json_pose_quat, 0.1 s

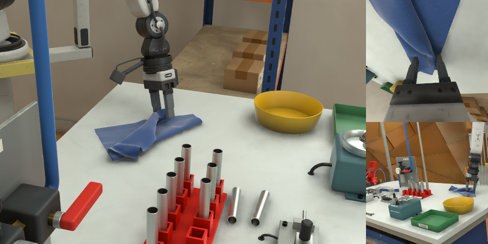R 379 286 930, 26 4 -97, -95 -15 -26, 36. Camera 1230 -190 1374, -77 48 -43, 51 86 4
{"arm": {"position": [0.379, 0.286, 0.930], "rotation": [0.099, -0.754, 0.644, -0.086], "gripper": 0.036}}

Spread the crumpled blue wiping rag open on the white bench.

{"arm": {"position": [0.378, 0.286, 0.937], "rotation": [0.099, -0.754, 0.644, -0.087]}}
